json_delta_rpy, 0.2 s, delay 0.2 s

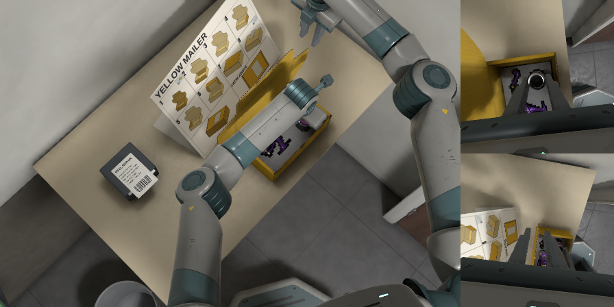R 810 -237 1077, 0 0 -100, -85 -52 0, 30. L 651 -195 914, 14 -22 -97, -85 -52 0, 38. Base. Camera 137 149 2368, 30 -7 -95, -26 -97 -1

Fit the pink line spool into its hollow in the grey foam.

{"left": {"position": {"x": 0.4, "y": -0.2, "z": -11.5}, "grip": 0.22}}
